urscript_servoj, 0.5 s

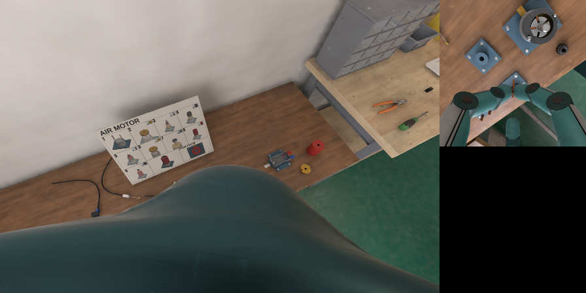R joints -109 13 103 -33 -92 -130, 6 400 159, 0 0 -100, -63 -78 0, 28, tips 0 -10 154, 9 5 153, -40 23 153. Torso joints 754. Base. Camera 91 9 868, 44 6 -90, 14 -99 0
servoj([-1.8993, 0.2338, 1.7989, -0.5734, -1.6020, -2.2757])
rq_move(207)
set_thumb([0.000, -0.010, 0.154])
set_index([0.009, 0.005, 0.153])
set_middle([-0.040, 0.023, 0.153])
set_torso([0.754])
set_base([0.000, 0.000, 0.0000])

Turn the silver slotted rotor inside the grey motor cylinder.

servoj([-1.8131, 0.1902, 1.9019, -0.6911, -1.8013, -2.1111])
set_thumb([0.000, -0.011, 0.153])
set_index([0.009, 0.005, 0.152])
set_base([0.000, 0.000, 0.0001])
